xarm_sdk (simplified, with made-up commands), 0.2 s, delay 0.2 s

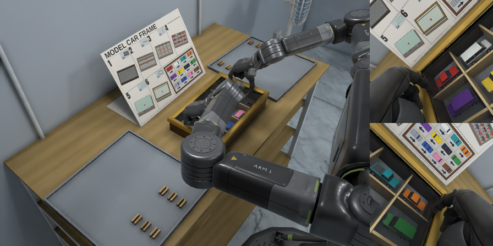R 419 -414 65, -3 -13 -99, 97 -24 0, 54, tips 18 0 124, 17 93 126, 6 44 73, -10 40 65, -21 39 59. L 492 -123 64, 3 14 -99, -97 24 0, 54, tips 18 0 125, 16 -94 126, 6 -44 72, -10 -40 65, -21 -39 58. Base. Camera 206 600 868, 29 -64 -71, -92 -40 -1
right.set_servo_cartesian([418.6, -414.0, 65.3, -179.9, 7.5, 76.2])
right.set_gripper_position(475)
right.move_thumb(18.3, 0.0, 124.5)
right.move_index(16.8, 93.4, 125.6)
right.move_middle(6.4, 43.8, 72.7)
right.move_ring(-10.1, 40.0, 64.9)
right.move_little(-21.4, 38.8, 58.7)
left.set_servo_cartesian([491.8, -122.8, 64.1, 179.9, 8.0, -104.2])
left.set_gripper_position(482)
left.move_thumb(17.8, 0.3, 124.7)
left.move_index(16.5, -94.5, 126.1)
left.move_middle(6.1, -43.8, 72.4)
left.move_ring(-9.7, -40.0, 65.1)
left.move_little(-20.9, -39.1, 58.3)
base.move(0.0, 0.0, 0.0)

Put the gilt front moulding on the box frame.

right.set_servo_cartesian([415.5, -415.2, 59.5, -179.8, 7.5, 75.2])
right.set_gripper_position(468)
right.move_thumb(15.1, 0.0, 124.3)
right.move_index(14.7, 92.8, 125.6)
right.move_middle(6.4, 43.8, 73.2)
right.move_ring(-10.2, 40.1, 64.8)
right.move_little(-20.8, 38.6, 59.0)
left.set_servo_cartesian([493.5, -119.7, 59.4, 180.1, 8.3, -104.6])
left.set_gripper_position(478)
left.move_thumb(14.7, 0.0, 124.6)
left.move_index(14.8, -94.2, 125.9)
left.move_middle(6.1, -43.8, 72.3)
left.move_ring(-9.8, -40.0, 65.5)
left.move_little(-20.7, -39.1, 58.8)
base.move(0.0, -0.1, 0.0)
